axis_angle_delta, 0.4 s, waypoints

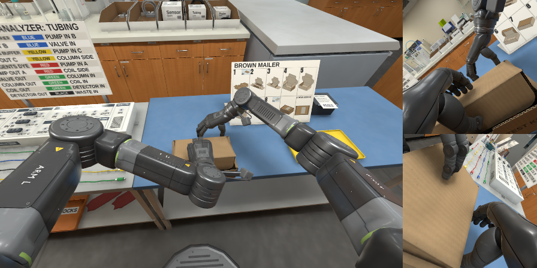R 551 -71 858, -7 11 -99, -1 99 11, 70, tips 14 5 125, 20 89 126, 4 90 125, -12 91 121, -27 92 108. L 417 -33 915, 39 1 -92, -92 -4 -39, 55, tips 15 -12 124, 21 -82 126, 4 -82 125, -13 -83 121, -28 -85 110. Base. Head -3 46. Camera 88 -5 1397, 67 -3 -74, -5 -100 0

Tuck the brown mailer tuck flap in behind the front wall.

right position: -0.1 0.0 0.0; rotation: -0.22 -0.27 0.94 0.2; gripper: 7.1; thumb: 0.1 0.0 0.0; index: 0.1 0.1 0.0; middle: 0.0 -0.1 0.0; ring: 0.0 0.0 0.0; little: 0.0 0.0 0.0
left position: 0.0 0.1 -0.9; rotation: 0.12 -0.98 0.14 2.9; gripper: 5.2; thumb: 0.0 -0.3 0.0; index: 0.0 0.1 0.0; middle: 0.0 0.0 0.0; ring: 0.0 0.1 0.0; little: 0.0 0.1 0.0
head: -0.1 -0.1
